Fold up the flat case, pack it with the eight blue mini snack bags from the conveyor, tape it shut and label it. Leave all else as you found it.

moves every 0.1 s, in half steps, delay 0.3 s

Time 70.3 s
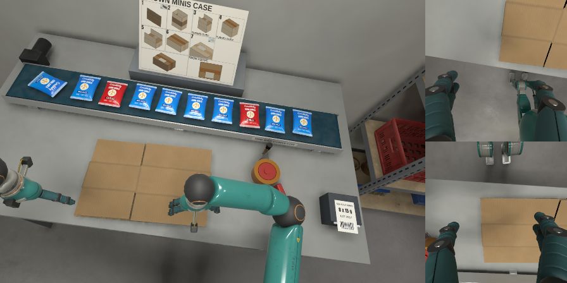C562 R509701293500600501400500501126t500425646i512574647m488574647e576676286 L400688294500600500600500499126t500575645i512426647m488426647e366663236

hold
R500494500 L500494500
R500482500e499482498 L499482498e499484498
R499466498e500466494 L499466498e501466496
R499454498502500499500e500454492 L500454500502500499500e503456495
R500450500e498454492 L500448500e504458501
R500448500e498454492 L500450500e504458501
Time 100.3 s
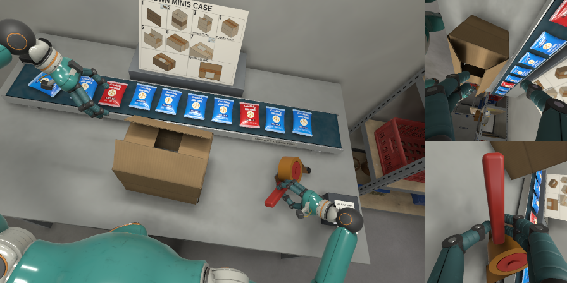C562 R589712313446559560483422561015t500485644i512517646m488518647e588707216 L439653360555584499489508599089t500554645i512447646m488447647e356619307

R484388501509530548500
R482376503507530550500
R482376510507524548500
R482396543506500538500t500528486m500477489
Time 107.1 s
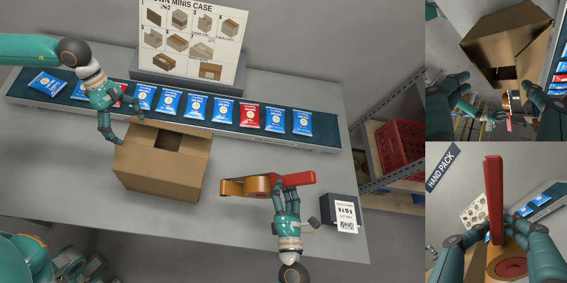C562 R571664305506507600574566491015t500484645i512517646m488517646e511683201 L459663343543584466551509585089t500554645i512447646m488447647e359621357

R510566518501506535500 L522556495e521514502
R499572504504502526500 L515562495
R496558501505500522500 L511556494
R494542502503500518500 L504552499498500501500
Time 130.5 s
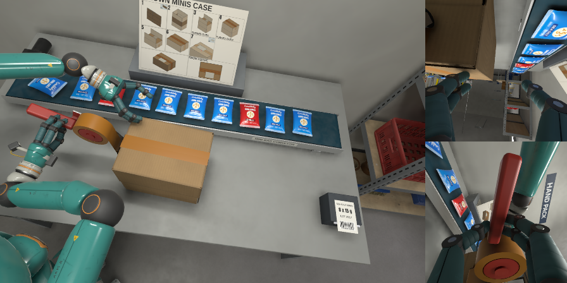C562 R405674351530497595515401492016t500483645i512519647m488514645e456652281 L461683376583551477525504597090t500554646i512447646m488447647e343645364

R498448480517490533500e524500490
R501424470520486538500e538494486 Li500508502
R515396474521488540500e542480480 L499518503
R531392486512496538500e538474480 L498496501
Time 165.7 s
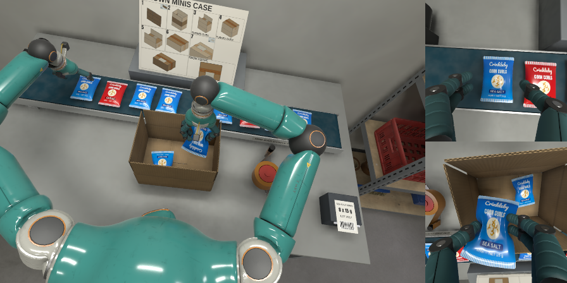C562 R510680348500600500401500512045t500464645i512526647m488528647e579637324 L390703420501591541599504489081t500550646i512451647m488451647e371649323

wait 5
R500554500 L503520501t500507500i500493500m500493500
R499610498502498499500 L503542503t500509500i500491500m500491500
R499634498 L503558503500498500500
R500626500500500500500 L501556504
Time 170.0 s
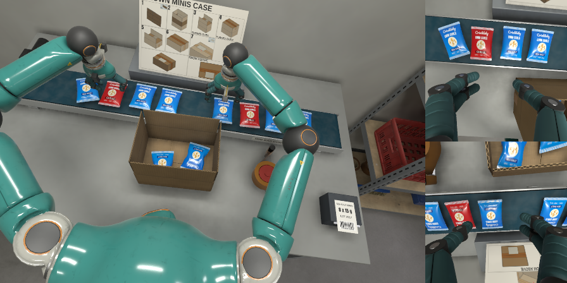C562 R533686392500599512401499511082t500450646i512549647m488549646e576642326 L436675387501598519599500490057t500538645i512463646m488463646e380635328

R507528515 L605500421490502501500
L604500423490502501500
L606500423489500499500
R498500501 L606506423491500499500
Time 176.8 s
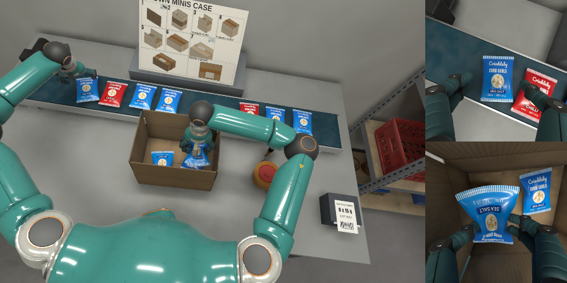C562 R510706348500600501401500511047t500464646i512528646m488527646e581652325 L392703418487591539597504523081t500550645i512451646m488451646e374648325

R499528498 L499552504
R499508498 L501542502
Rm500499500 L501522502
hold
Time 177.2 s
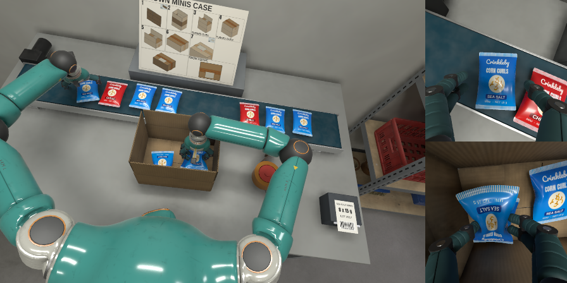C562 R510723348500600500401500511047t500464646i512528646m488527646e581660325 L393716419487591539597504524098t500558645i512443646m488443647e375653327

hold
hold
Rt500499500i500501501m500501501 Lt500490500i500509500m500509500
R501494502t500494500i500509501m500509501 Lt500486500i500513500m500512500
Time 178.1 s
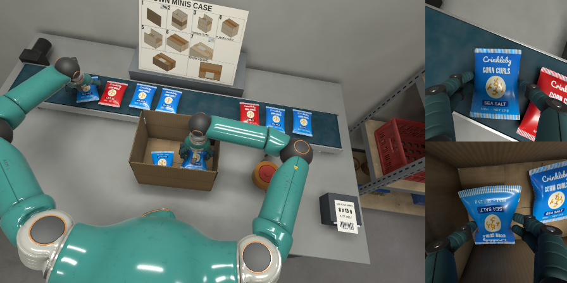C562 R510719348500600500401500511066t500456646i512539647m488539647e581659325 L393720419487591539597504523074t500546645i512455646m488454647e375655327

R503380501 L503444497t500502500i500503500
R518386511e503436489 L526422481495504497500t500497500i500506500m500507500
R541400523502500499500 L549412462491506497500t500493499i500509499m500510499
R570436541504500499500 L569416447489508497500t500491499m500510499e500452494
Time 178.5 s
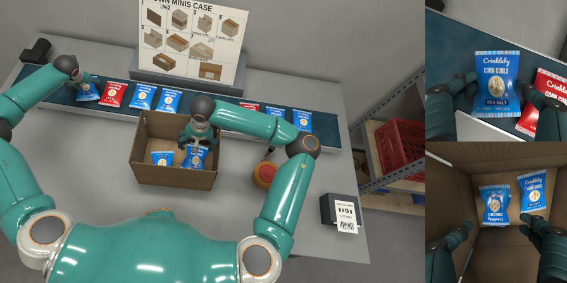C562 R510693348500600500401500511082t500450646i512549647m488549647e580644325 L393713419487591539597504523064t500543645i512462646m488461647e374652327

R593470557504500499500 L583422438487510498500t500491499i500508499m500509499
R603494562504500501500 L589430436484512497500t500494500
R608500563506500500500 L589432436484512497500t500497500m500505500
R605502561508500498500 L588430434484512497500i500502501m500504500
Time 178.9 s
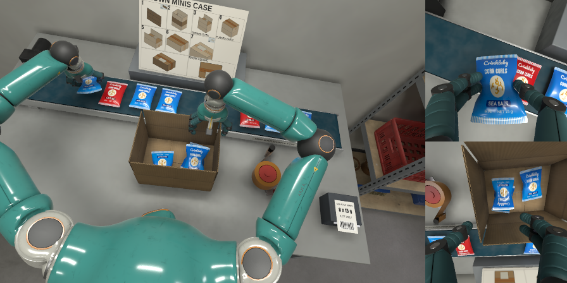C562 R521678355500600502401500511082t500450646i512549647m488549647e584637321 L404697410491594534598503518052t500538645i512469646m488468646e374645325

R605504561508500498500 L588432433484512495500
R605516561508502500500e530506476 L592436431484512495500
R602528558508502500500 L594446433484512497500
R600544557508500500500 L601462428487510498500
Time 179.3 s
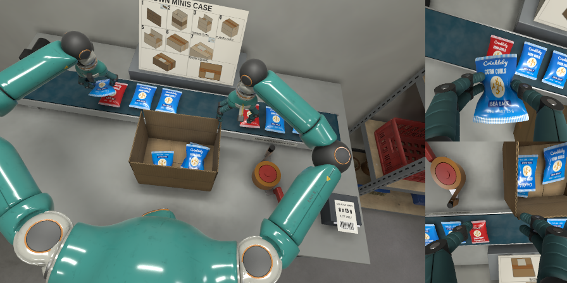C562 R544678368500600506401500511082t500450646i512549647m488549647e594639314 L424682396496597525600502509045t500535645i512473646m488472646e377638326

R595554556510500499500 L604480425489508499500e545480524
R592558553510500499500 L604494423489508499500t500500501e550482524
R592558553510500499500 L603498421489508499500
R590558551510500499500 L604502423490508501500
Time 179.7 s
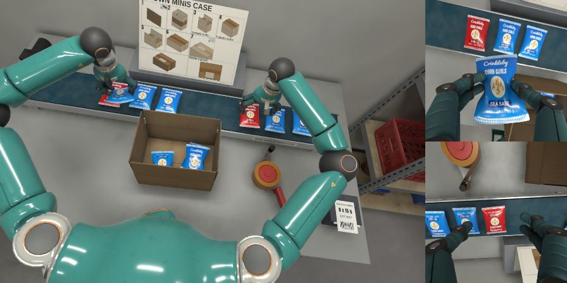C562 R567685381500599511401499511082t500450646i512549647m488549647e600642310 L445672381500599515600500501045t500535645i512474646m488472646e384633330

R580554548510500499500 L604500425490508501500
R562542537508500500500 L604500425489508499500i500499500
R541528525506500500500 L602504424489508499500
R519512513 L592530431491506499500
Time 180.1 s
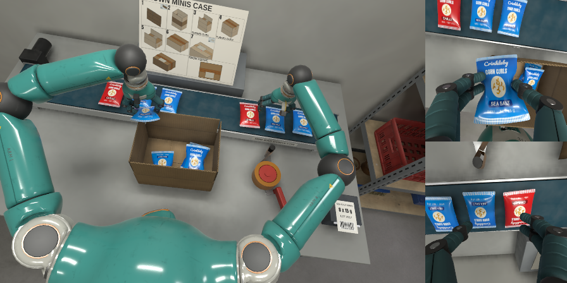C562 R589699393501598518401499511082t500450646i512549647m488549647e602650310 L471672362500600508600501495046t500537646i512474646m488472646e401629337

R506506505 L576554442492506500500
L544542467e537514509
R498500501 Lm500501500e511498501
L500500500499500498500
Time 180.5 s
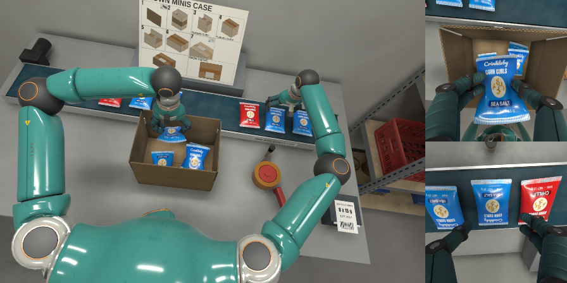C562 R595703396500598520401498511082t500450646i512549647m488549647e601652311 L491678347499600501599501490046t500537646i512473646m488472646e417631342

hold
hold
hold
hold
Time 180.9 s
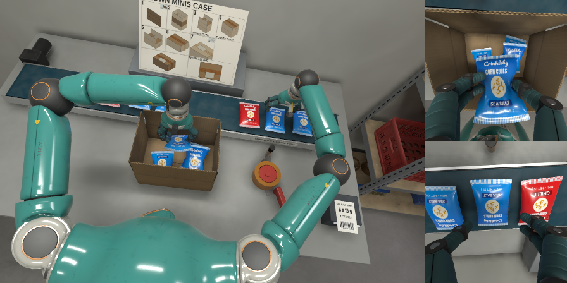C562 R595703396501598520401498511082t500450646i512549647m488549647e601652311 L493680345500600500599500489047t500537646i512473646m488472647e419631342

R505520494500504500500t500492500i500508500m500508500 L502554499
R511540488500506500500t500491500i500509500m500509500e513508488 L504610499
R510556493500504500500 L502634499
R506558498m500503500 L502630499
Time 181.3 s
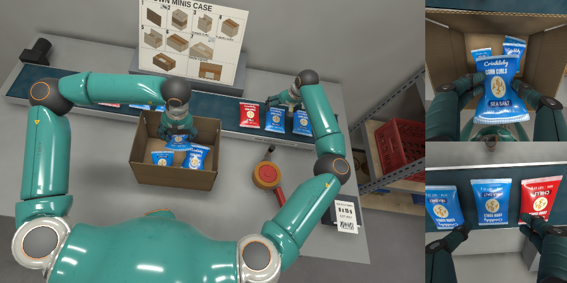C562 R595704396501598521401498512085t500448646i512551647m488551647e601652310 L493683345500600500599500489047t500537646i512473646m488472647e418633343

R501556502 L500628500
R501544502 L500618500
R500524500 L500590500
R500508500 L500562500
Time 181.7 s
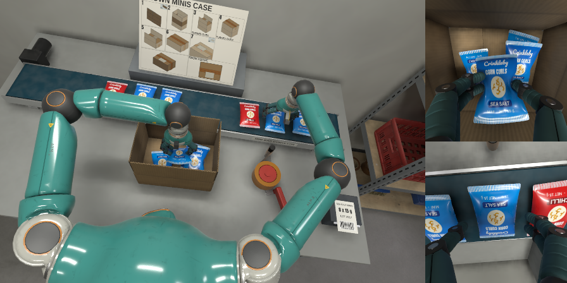C562 R597715395501598520401498514099t500441646i512558647m488558647e603655309 L493709345500600500599500489047t500537646i512473646m488472647e419645345

L500530500
hold
L500502500
hold
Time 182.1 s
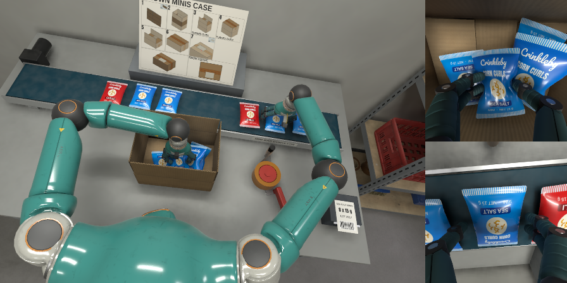C562 R596719395501598521401498514100t500441646i512558647m488558647e602658309 L493727345500600500599500489046t500536646i512473646m488472647e419657346

hold
hold
Rt500506500i500498500m500497500
Rt500514500i500490500m500489500 L501494502t500503500i500496501m500497501
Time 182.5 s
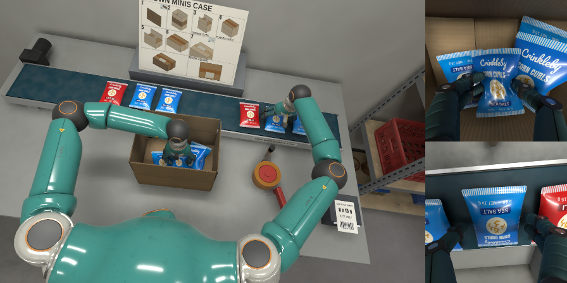C562 R596719395501598521401498514100t500441646i512558647m488558647e602658309 L493727345500600500599500489046t500536646i512473646m488472647e419657346

Ri500489500m500488500 L501472502t500509500i500486501m500488501
Rt500508500i500489500m500488500 L500446500t500513500i500480500m500481500
Ri500489500m500488500 L499414498t500511500i500482500m500483499
R500494500t500502500i500489500m500495500 L500390500i500488499m500488498e496434495
R500472500t500505500i500496500m500495500 L500376500m500495499e498426492
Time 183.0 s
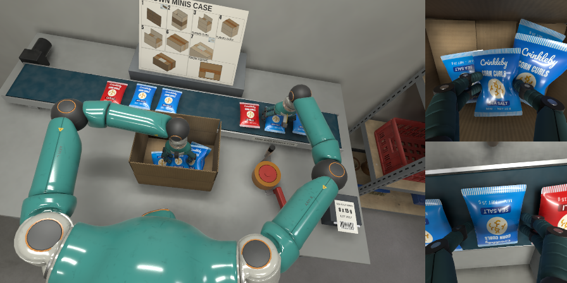C562 R596719395501598521401498514076t500454646i512547647m488547647e602658309 L493721345500600500599500489065t500544646i512462647m488461648e419654346

R496446499t500508500i500496500m500496500 L499376503e499430490
R476424489497500499500t500499500 L491380511
R451410478496500499500t500503499i500492499m500493499 L484388528500500500500
R427412468494500500500t500507499i500489499m500490499 L464422559502500499500
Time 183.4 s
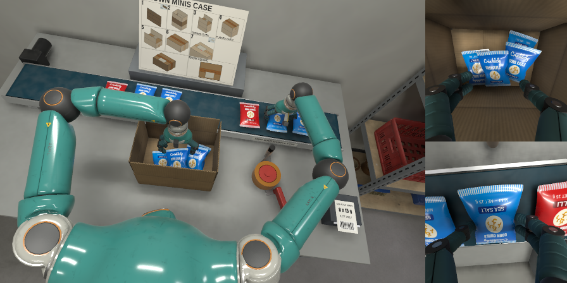C562 R596715395501598521401498514067t500456646i512540647m488541647e602657309 L493699345500600500599500489082t500550646i512451647m488451646e418643345

R413422462492498500500 L447462590504500501500
R406426460492498500500t500509499i500492499m500492499e488462508 L437486608506500500500i500501500
R406426460492500500500i500494499m500494499e482458510 L436498610506500500500
R406428456490500501500t500504500m500495500 L436500608506500500500
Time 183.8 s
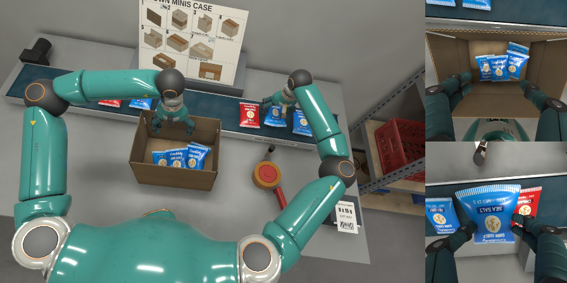C562 R582695389501599517401499513053t500461645i512532646m488532646e603648308 L486678357500600502599500489082t500550646i512450646m488451646e413632342

R402432455490498501500t500502500i500497500 L436502608508500500500
R396448455492498500500 L436510608508500500500
R391462453492498500500t500501500 L437520608508500500500
R388480449492498500500m500499500 L443544598510500499500
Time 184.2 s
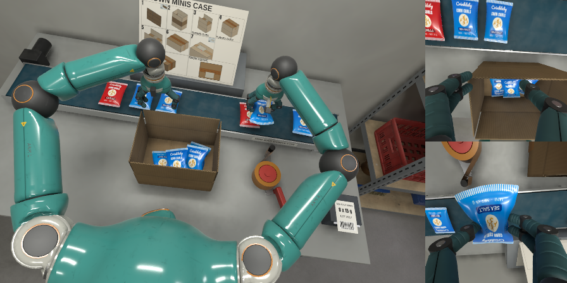C562 R561679380501599511401500513046t500465645i512528646m488528646e598640311 L472677381501600506599500489082t500550646i512451646m488451646e408634341

R388494449494500500500e458486528 L449570585515500500500
R386500450494500502500t500501500 L456586575515500502500
R386500450494500502500i500499500 L463588562515500502500
R385498448494498502500e436478531 L475572546513500500500
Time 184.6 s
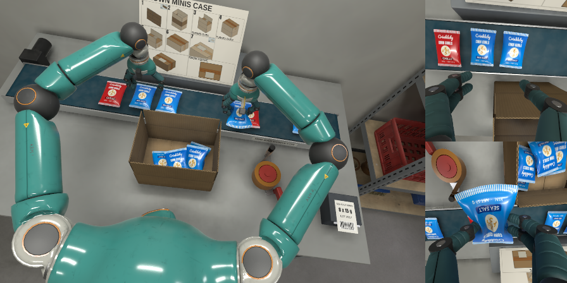C562 R540674370501600507401500512046t500464645i512527646m488527646e592637316 L460684400501599511599500489082t500550646i512451646m488451646e407637342

R385502448494498500500e433468525 L482548531508500500500
R388508449494500502500t500501500e427480527 L492524515
R398518455494500502500e433498525
R437510472
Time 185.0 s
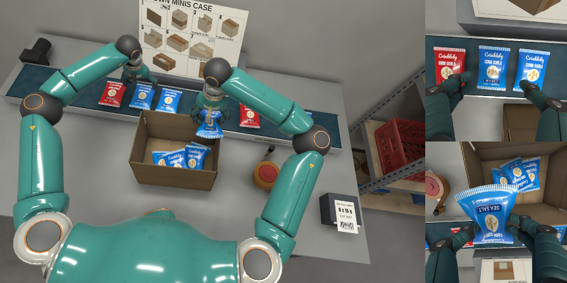C562 R511674358501600503401501511046t500464645i512527646m488527646e576632324 L452701413501598520599501489082t500550646i512451646m488451646e405647343

R478506490t500501500
R500502500
hold
Rt500501500 L500500500
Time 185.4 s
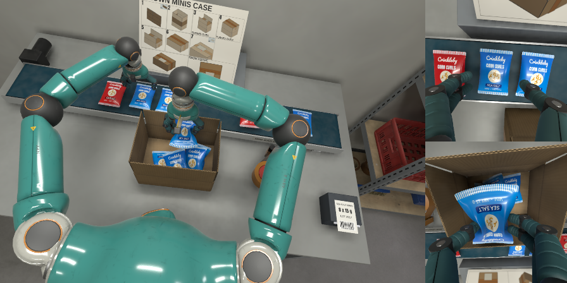C562 R497677351501600501401501511047t500464645i512528646m488527646e566631327 L452702414501598521599501489082t500550646i512451646m488451646e405648343

hold
R492526496 L501512502t500509499i500491500m500492500
R481572491498500501500 L499532503500502500500
R478610490 L497552505m500493500
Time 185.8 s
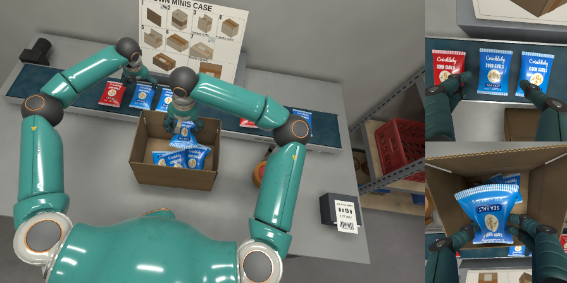C562 R497677351500600501401500511047t500463646i512528646m488527646e566632327 L452702414501598521599502489082t500550646i512451646m488451646e405648343

R488622495 L496562508500504500500t500503500
R497624499e503564510 L495560506500504500500
R500618500e502558506 L497550505
R499602498e501552504 L499534503502502499500
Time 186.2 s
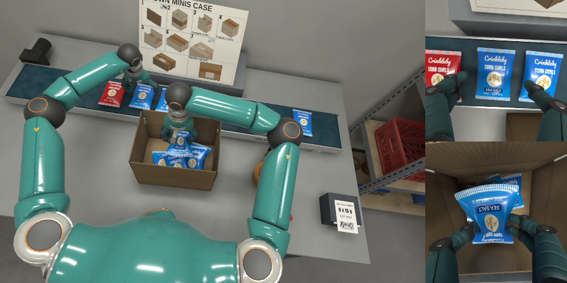C562 R493694350500600500401500511047t500463646i512528646m488527646e565639330 L452710414501598520599502487098t500558645i512443647m488443647e405651343

R500572500
R500546500 L497506499
R500516500
L500500500
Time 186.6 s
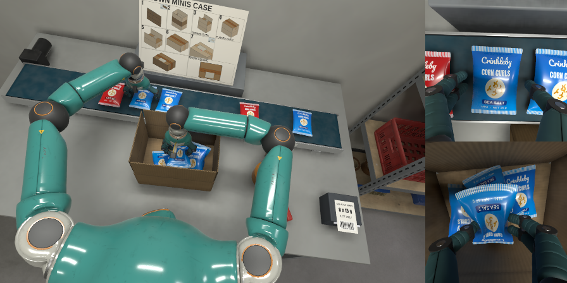C562 R493719350500600500401500511047t500463646i512528646m488527646e565654331 L451720415502598521599502485099t500559645i512443646m488442647e405657343

hold
hold
hold
hold
Rt500501500i500500501m500501500 Lt500491500i500507500m500507500
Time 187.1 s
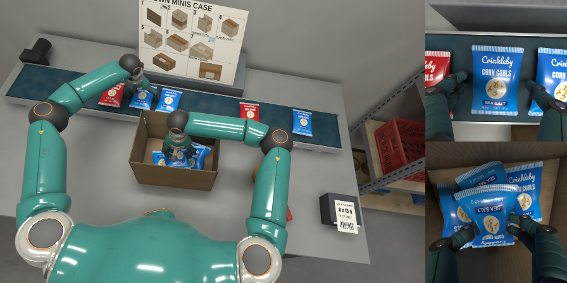C562 R493721350500600500401500511047t500463646i512528646m488527646e565655331 L451720415502598521599502485099t500559645i512443646m488442647e405657343

R500494500t500496500i500507501m500508501 Lt500485500i500512500m500512500
R500472500t500490500i500516500m500517501 Lt500487500i500512500m500512500
R500442500t500488500i500519499m500519500 Lt500493500i500512500m500512500
R500410500t500490499i500515499 Li500511500m500511500
R500384500e498432494 L500496500t500497500i500505500m500505500
R503372501t500498500 L500474500t500494500i500505500m500505500
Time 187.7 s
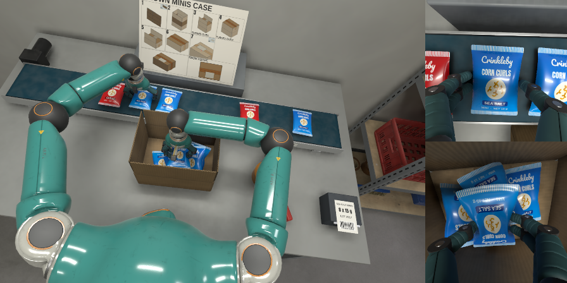C562 R493717350500600500401500511064t500457646i512538647m488538647e566652331 L451720415502598521599502485075t500546645i512454646m488453646e405657343

R509372503 L501446497t500503500i500501500m500501500
R542394514502500499500 L506416486496500499500t500498500i500506500m500506500e497452497
R577422526504500499500 L510396472494500500500t500494499i500509499m500509499
R605458534506500498500 L516390457492498500500t500490499i500510499m500510499
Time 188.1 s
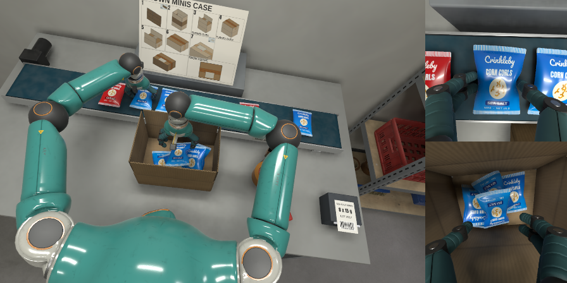C562 R494692350500600500401500511082t500450645i512549646m488548647e566638329 L451716415502598521599502485065t500543646i512461647m488461647e405654343

R619488538508502498500e585496458 L522392445490498501500t500491499i500508499m500508499
R623500539508502500500 L524398438488498502500t500493500i500507500m500507500
R626500540508502500500 L526402429488498502500
R623502539506500498500 L532430415488498502500t500497500
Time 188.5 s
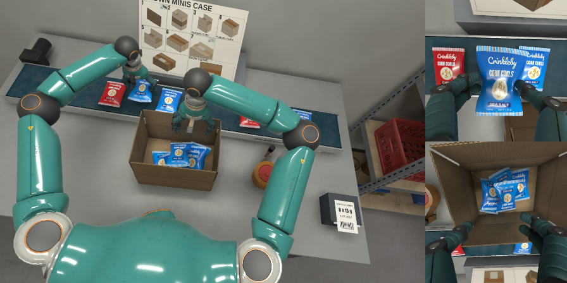C562 R512678356500600504401500511082t500450646i512549646m488549647e581634322 L454694408502599517599501486054t500539645i512468646m488468646e404642342

R624500541508500498500 L538452400490498501500i500503500m500503500
R626508540510502499500e558508450 L540478389492498500500
R623514539510502499500e551506450 L541492384492500500500t500499500
R623524537512502498500e546508452 L542502382492500500500
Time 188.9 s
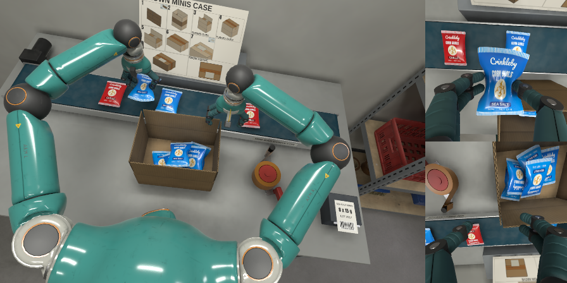C562 R539678364501600509401500512082t500450646i512549646m488549647e596636312 L460676391501600509599500488046t500536645i512472646m488472646e403633339

R621532537514502498500 L544504386492498500500m500501500
R620540536515502500500 L542520388492498500500t500499500i500501500
R620540536515504500500 L539540398492498500500
R618540536515504500500 L527576433e507526510
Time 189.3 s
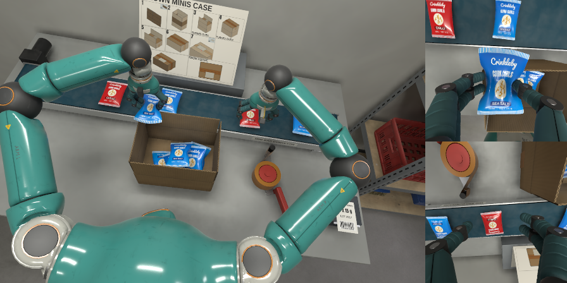C562 R566681373502599517401499513082t500450646i512549646m488549647e607638301 L469674366500600505599500488046t500536645i512473646m488473646e401631338

R616542537515502500500 L515608468496500499500t500499500e502542512
R616542537515502500500 L505622490
R618540536516502499500 L501622497
R615538533516502499500e506516494 L500618500t500499500
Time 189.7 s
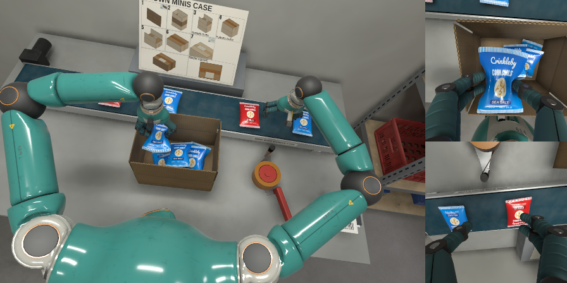C562 R593690381502596527401498515082t500450646i512549646m488549647e613643294 L476686348499600501599501489046t500536645i512473646m488473647e402636340

R608536531514504498500 L500608500
R584528526510504499500 L500566500
R556522518508502500500 L500524500
R528510510
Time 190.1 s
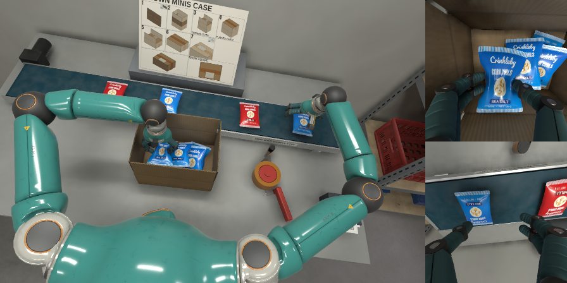C562 R619699388503593537401497516082t500450646i512549646m488549647e614647293 L477712347500600500599500489047t500537646i512473646m488473647e403650342

hold
hold
Li500501500
hold
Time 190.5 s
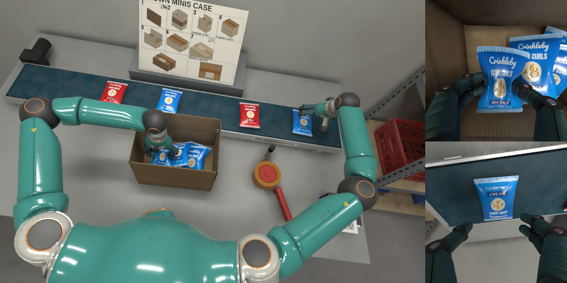C562 R629703391503591541402496517082t500450646i512549646m488549647e614650294 L477718347500600500599500489047t500537646i512473646m488473647e402651342

hold
R499520503t500498500i500502500m500503500 L500520500
R495542504500498500500t500491500i500509500m500509500 L500538500
R493556504m500509500 L500530500
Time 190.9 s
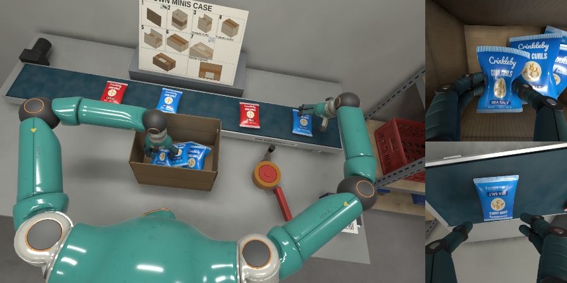C562 R629703391504591541402496517082t500450646i512549646m488549647e614650294 L477718347500600500599500489047t500537646i512473647m488473647e402651342

R492558502
R494554502
R496542501 L500500500
R499522503
